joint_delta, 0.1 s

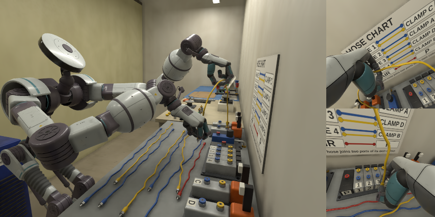R joints 115 31 -65 94 44 -87 92, 920 -62 116, 20 33 -92, 86 -52 0, 0, tips 23 43 133, 27 70 135, 9 55 79. L joints 125 20 -48 71 40 -89 34, 993 111 331, 22 1 -98, -98 -1 -22, 0, tips 23 -50 134, 28 -64 136, 9 -56 79. Torso joints 280. Base. Camera 1027 -892 433, -30 93 -22, 95 32 1

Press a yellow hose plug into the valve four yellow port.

R503493502446471509527500t502510495i502489494m500499501 L505483497464491533489501t501493496i501507496m500500500
